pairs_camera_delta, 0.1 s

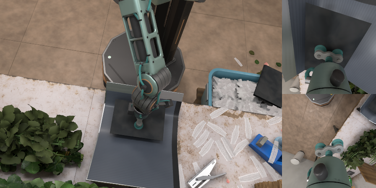R -302 -338 777, -10 44 89, 61 73 -30, 40. L -6 91 974, -10 44 89, -12 88 -45, 0. Camera 966, 10 -44 -89

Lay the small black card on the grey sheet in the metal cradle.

R: position x=+0 y=+0 z=+0 | L: position x=+1 y=+3 z=+7 rotation rx=-0.1 ry=+0.0 rz=-0.1
